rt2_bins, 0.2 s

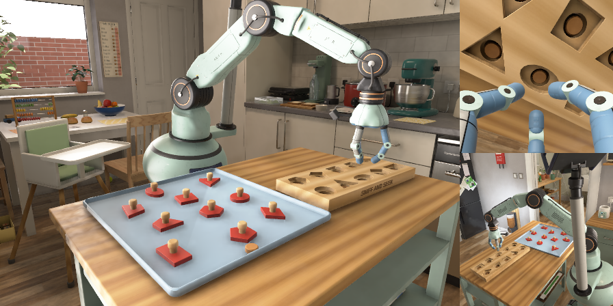R 565 191 975, 0 1 -100, 1 100 1, 31, tips 0 -23 146, 21 12 147, -20 12 146. Base. Camera 1022 -637 1224, -76 59 -26, 61 79 0

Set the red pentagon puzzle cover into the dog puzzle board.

0 128 90 130 127 129 130 199 128 128 128 128 128 128 128 128 128 128 128 128
